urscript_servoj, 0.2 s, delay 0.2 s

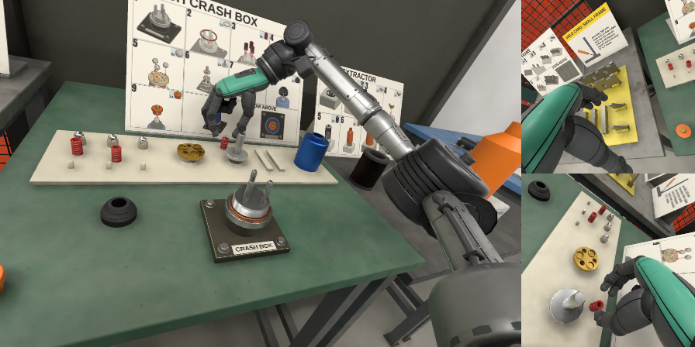R joints 118 59 -74 65 114 -88 -54, 644 -363 51, 0 0 -100, 46 89 0, 28, tips 15 26 125, 24 68 125, 6 68 125, -10 40 66, -22 39 59. L joints 149 33 -63 99 92 -115 66, 469 83 285, 0 0 -100, -100 0 0, 96, tips 15 12 123, 21 -106 124, 4 -106 125, -13 -107 122, -28 -104 102. Torso joints 59. Base. Head -42 14. Camera 255 -63 266, 56 -65 -51, -61 -74 27
servoj([2.0672, 1.0361, -1.2904, 1.1301, 1.9919, -1.5311, -0.9366]) # right
rq_move(181) # right
set_thumb([0.015, 0.026, 0.125]) # right
set_index([0.024, 0.068, 0.125]) # right
set_middle([0.006, 0.068, 0.125]) # right
set_ring([-0.010, 0.040, 0.066]) # right
set_little([-0.022, 0.039, 0.059]) # right
servoj([2.5920, 0.5737, -1.1066, 1.7289, 1.6040, -2.0111, 1.1538]) # left
rq_move(0) # left
set_thumb([0.015, 0.012, 0.123]) # left
set_index([0.021, -0.106, 0.124]) # left
set_middle([0.004, -0.106, 0.125]) # left
set_ring([-0.013, -0.107, 0.122]) # left
set_little([-0.028, -0.104, 0.102]) # left
set_torso([0.059])
set_base([0.000, 0.000, 0.0000])
set_head([-0.7324, 0.2433])

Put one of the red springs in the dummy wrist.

servoj([2.0530, 1.0517, -1.2882, 1.1413, 1.9942, -1.5250, -0.9459]) # right
set_index([0.023, 0.068, 0.125]) # right
set_little([-0.021, 0.039, 0.059]) # right
set_base([0.000, 0.000, 0.0002])
